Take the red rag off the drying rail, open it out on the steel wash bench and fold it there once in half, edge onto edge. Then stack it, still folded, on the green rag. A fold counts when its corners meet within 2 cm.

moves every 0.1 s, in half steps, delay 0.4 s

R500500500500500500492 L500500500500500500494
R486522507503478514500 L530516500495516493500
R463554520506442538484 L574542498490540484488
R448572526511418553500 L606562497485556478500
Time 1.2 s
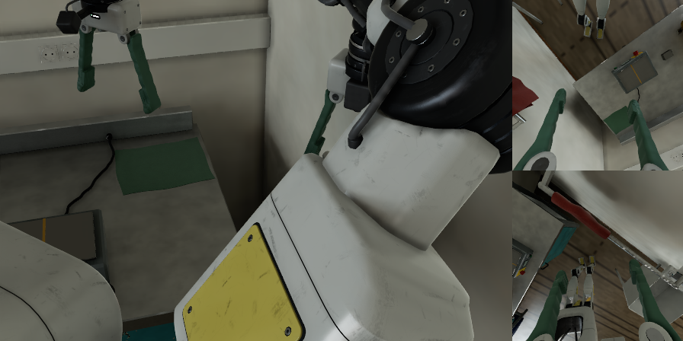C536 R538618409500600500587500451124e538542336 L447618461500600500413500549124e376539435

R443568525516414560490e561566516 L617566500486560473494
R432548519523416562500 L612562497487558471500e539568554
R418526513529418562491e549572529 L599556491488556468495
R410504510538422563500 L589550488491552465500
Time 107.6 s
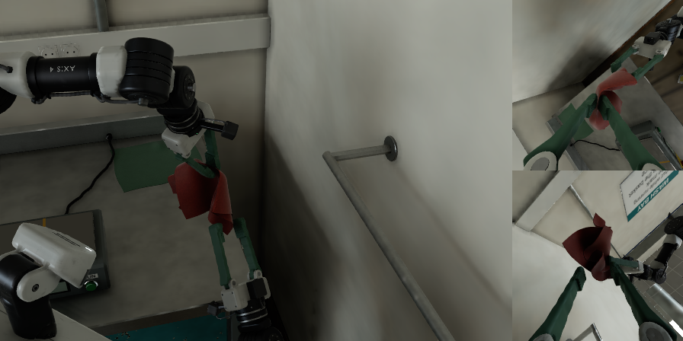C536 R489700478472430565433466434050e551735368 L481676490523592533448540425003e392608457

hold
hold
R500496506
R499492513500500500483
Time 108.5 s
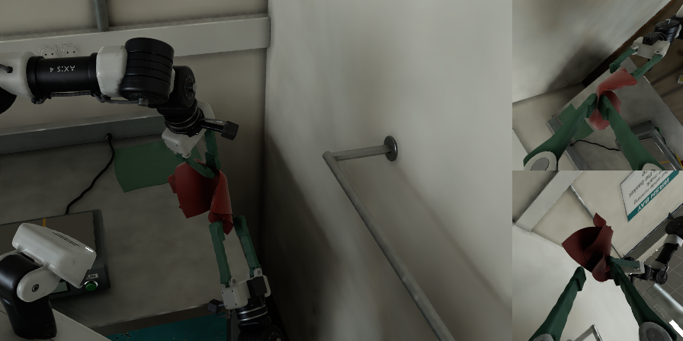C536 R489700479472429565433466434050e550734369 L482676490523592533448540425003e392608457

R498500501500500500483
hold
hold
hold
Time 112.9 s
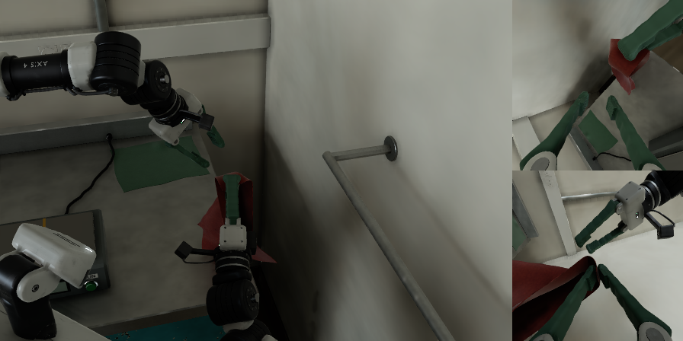C536 R492675485496464593506407464001e556725373 L480675506541583537443556440038e375615468

R507494519494506502500 L454504519474464469500
R506494517496506500500 L458508513472464470500
R507494514496504500500 L464512507470466471500
R507494514496504500500 L471516502470470471504
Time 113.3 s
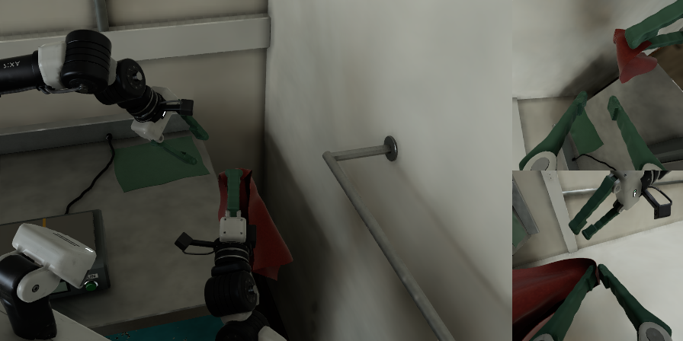C536 R493675487499467594505406467001e555723376 L473675509548580536462556426043e362622474

R506496515496504501500 L478522498468472471500
R505496513496504501500 L481526494466472470500
R504496511497504499500 L483526494464472471500
R504494511497504499500 L485524493464472471504
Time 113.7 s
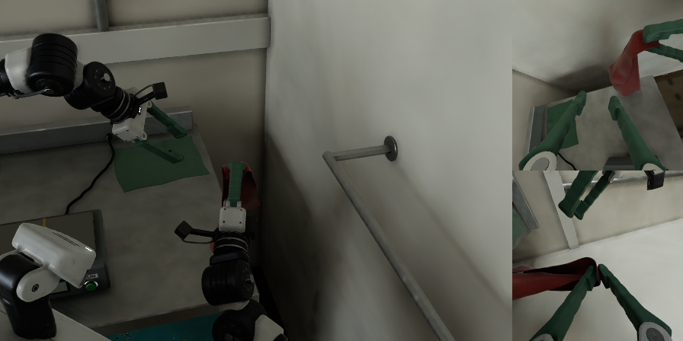C536 R495673492503470595504405470002e553721379 L462677512557574534500542409046e347632478

R505496513496504501500 L484524491466472470500e449544495
R505496513496504501500 L482526492466472472500
R504494511 L483524494466472470500
R504496511497504499500 L485524495466474472500
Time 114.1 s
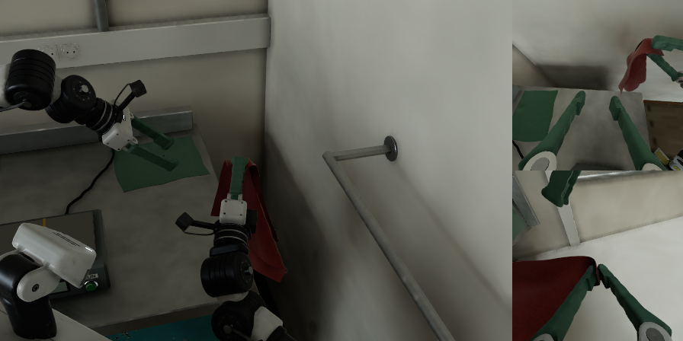C536 R496672495506473596503404473001e552720381 L458682511566569530527515405050e335644480

R503498508 L490514497480484482500
L495506498493496494500
hold
R502500499 L502500499
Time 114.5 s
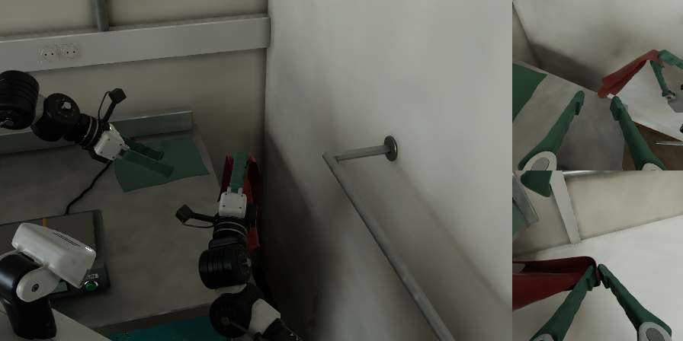C536 R497671497509475596503403474002e551719383 L454687510574561528547483414054e324653479

L501500502
hold
hold
hold
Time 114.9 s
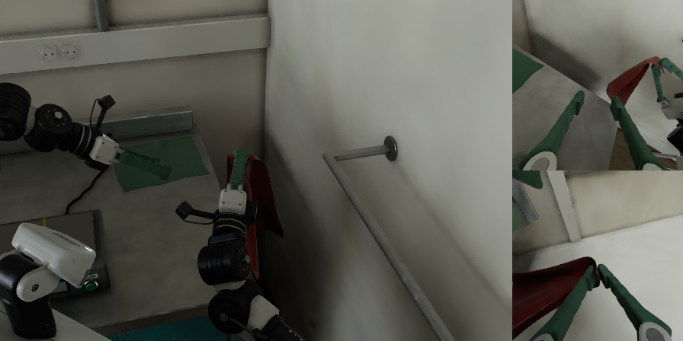C536 R497671498510476596502403475002e550718385 L453689509577557528551471419054e320657478

hold
hold
hold
hold
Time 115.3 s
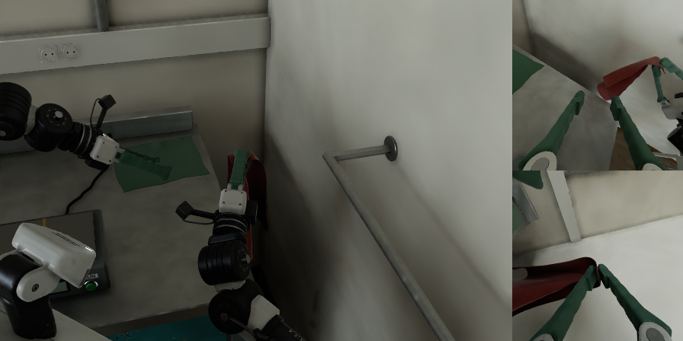C536 R497671498510476596502403475002e550718384 L453689509577557528551472419054e321657478

hold
hold
hold
hold
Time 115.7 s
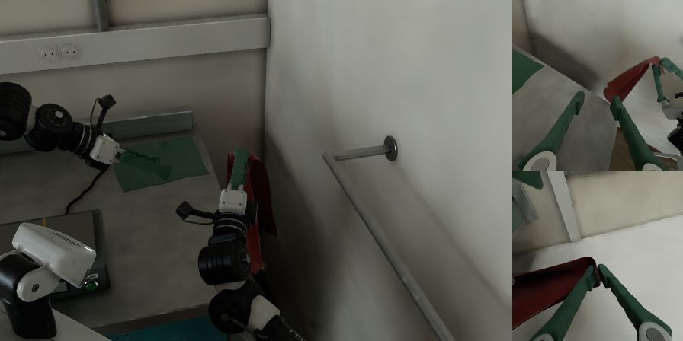C536 R497671498510476596502403475001e550718384 L453689509577557528551472419054e321657478

hold
hold
hold
hold
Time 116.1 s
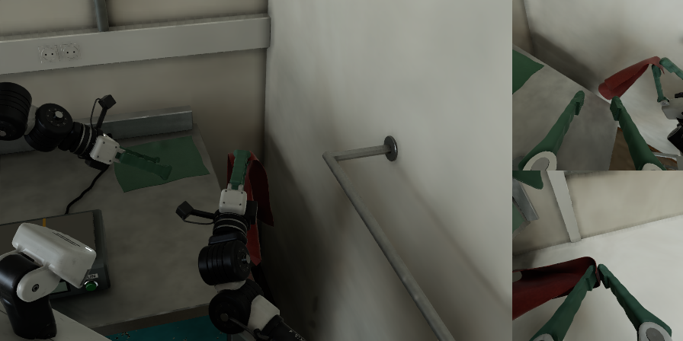C536 R497671498510476596502403475002e550718384 L453689509577557528551472419054e321657478

hold
hold
hold
hold
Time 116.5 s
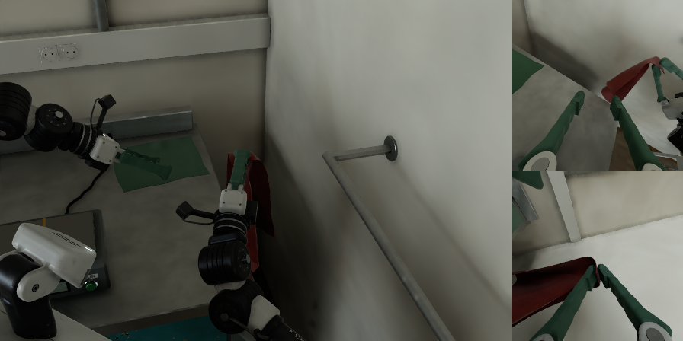C536 R497671498510476596502403475002e550718384 L453689509577557528551472419054e321657478

hold
hold
hold
hold
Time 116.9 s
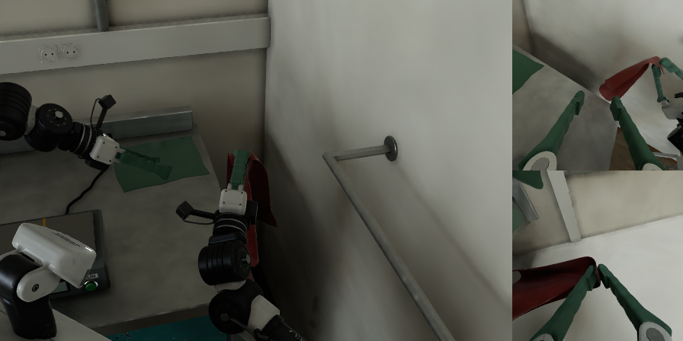C536 R497671498510476596502403475002e550718384 L453689509577557528551472419054e321657478

hold
hold
hold
hold
